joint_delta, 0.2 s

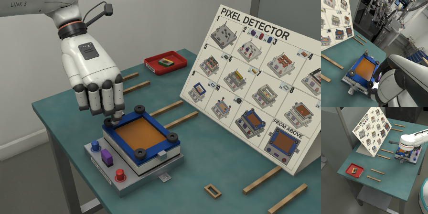R joints -19 4 102 -71 119 86, 491 13 112, 0 -1 -100, -26 -97 1, 23, tips 22 36 176, 22 98 178, 9 62 105, -14 57 94, -30 55 85. Torso joints 355. Base. Camera 68 -517 611, 61 52 -59, 64 -77 -2

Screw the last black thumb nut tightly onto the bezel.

R501501510512482514500t500500500i500500500m500500500r500500500l500500500 B500500500
